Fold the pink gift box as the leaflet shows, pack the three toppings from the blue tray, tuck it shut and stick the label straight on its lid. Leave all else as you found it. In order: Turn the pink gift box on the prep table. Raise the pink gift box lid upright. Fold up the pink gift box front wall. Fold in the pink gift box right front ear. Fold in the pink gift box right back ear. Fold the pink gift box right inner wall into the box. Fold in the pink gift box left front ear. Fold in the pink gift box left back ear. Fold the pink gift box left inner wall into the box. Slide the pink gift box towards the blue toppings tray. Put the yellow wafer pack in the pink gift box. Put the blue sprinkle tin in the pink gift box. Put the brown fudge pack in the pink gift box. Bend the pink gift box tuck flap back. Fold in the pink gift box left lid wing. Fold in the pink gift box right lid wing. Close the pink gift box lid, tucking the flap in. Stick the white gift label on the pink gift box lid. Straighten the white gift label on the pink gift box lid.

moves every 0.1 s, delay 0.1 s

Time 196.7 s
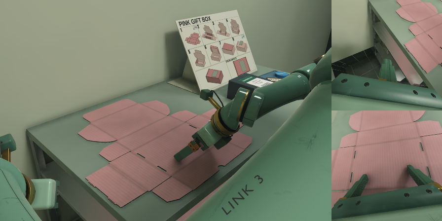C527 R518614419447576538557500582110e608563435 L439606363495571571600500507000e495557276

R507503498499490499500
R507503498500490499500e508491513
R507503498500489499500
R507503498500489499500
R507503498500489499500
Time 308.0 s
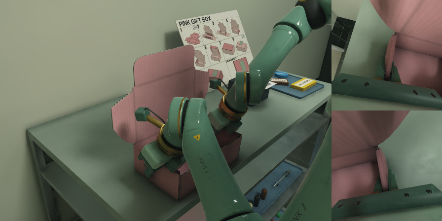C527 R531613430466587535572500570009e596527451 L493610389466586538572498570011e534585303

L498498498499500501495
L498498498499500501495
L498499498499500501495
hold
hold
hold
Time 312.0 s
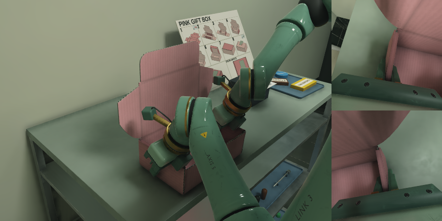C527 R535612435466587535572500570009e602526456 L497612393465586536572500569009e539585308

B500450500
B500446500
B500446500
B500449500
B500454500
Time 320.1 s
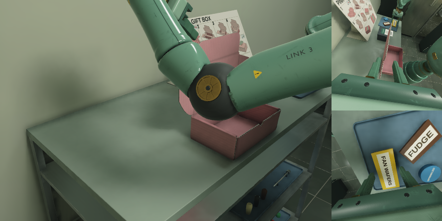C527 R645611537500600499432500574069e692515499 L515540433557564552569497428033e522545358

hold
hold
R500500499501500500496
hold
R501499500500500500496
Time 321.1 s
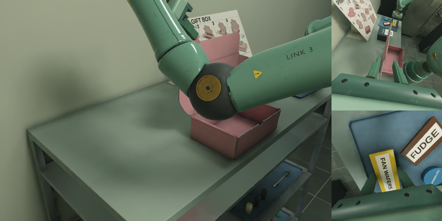C527 R645614537499600500432500574057e691517499 L515540433557564552569497428033e522545358

R501500500500500500496
hold
R501500500500500500496
R500500500500500500505
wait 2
R501490499
R501480498
R500472497
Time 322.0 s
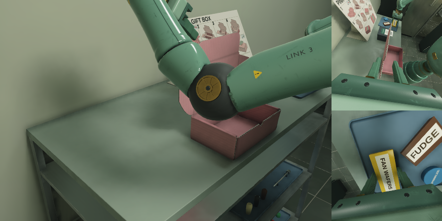C527 R645613537500600500432500574054e692516499 L515540433557564552569497428033e522545358

R499468493
R494467482
R488469470
R482474461
R477479458
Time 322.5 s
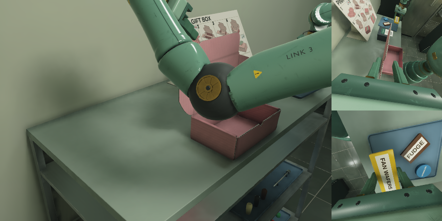C527 R642595527499600501432499574054e701508497 L515540433557564552569497428033e522545358

R475486462
R474491466
R472494466
R471494466499499500500
R471495466
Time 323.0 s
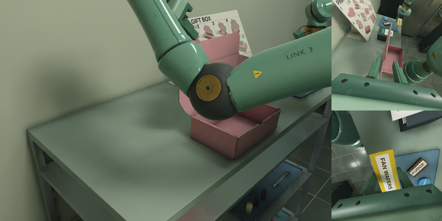C527 R629589509500600501432499574054e695506499 L515540433557564552569497428033e522545358

R470496465
R470497465500499500500
R469498465
R469498466
R467499465e458495498
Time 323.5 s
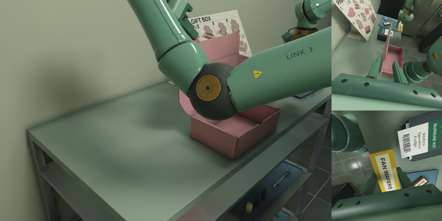C527 R613587491500600501431500573054e678504501 L515540433557564552569497428033e522545358

R467499465
R466498466500499500500
R466498467
R466499468
R467500468
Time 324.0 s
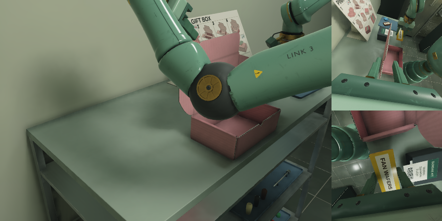C527 R594587472501600500431500572054e654502498 L515540433557564552569497428033e522545358

R468501467
R468501467
R468500468
R470500469
R471501469
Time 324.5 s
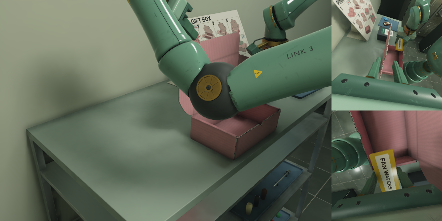C527 R576588455501600500431500572054e632503488 L515540433557564552569497428033e522545358

R471508470e470508475
R472517472
R478527478
R484534485
R491538492
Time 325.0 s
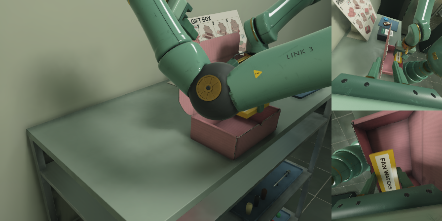C527 R560597439501600500431501572054e615514473 L515540433557564552569497428033e522545358

R496538497
R499530500
R501520502500500501500
R501512502
R501508502
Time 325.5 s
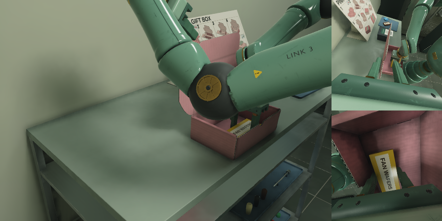C527 R558612437500600500431500572054e614524469 L515540433557564552569497428033e522545358

hold
hold
R500500500
hold
hold
R501499500500500500514
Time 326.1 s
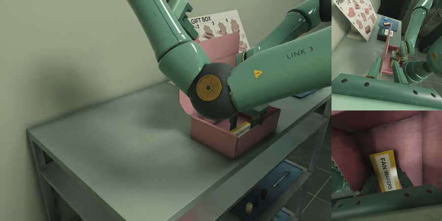C527 R558614438500600500431500572054e614525469 L515540433557564552569497428033e522545358

R501499500500500500508
hold
hold
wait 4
R500490499
R501480500e499483506
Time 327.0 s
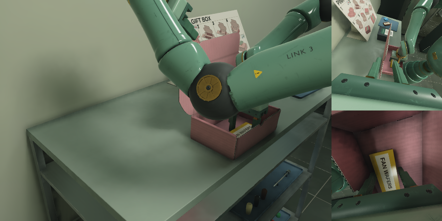C527 R558613437500600500431500572062e614524469 L515540433557564552569497428033e522545358

R502469502500501501500
R504462503500503501505
R509457507500506501500
R515460512500508501500
R519472518500511501500
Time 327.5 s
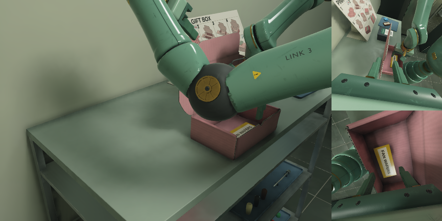C527 R561595440498600500435498576067e616512475 L515540433557564552569497428033e521545358

R524485523500515502500
R528492528500517503500
R532493533500517503503
R534494535500516503500e538486524
R535497535500516503500 Le499497498
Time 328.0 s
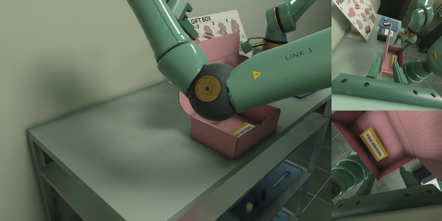C527 R575587455492600502460495591070e632501488 L515540433557564552569497428033e521545358

R533498535500516503500
R531498536501516502500
R529500537501516502500
R526501540501516503503
R525501541500516503500
